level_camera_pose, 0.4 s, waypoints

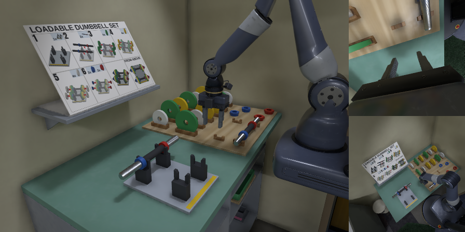R 140 392 897, -1 100 0, 82 1 -57, 55. Base. Camera 517, -1 37 93, 100 3 0
R535598474499600500582501443055 B500500500

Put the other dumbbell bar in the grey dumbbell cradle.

R554599487500600500582500443057
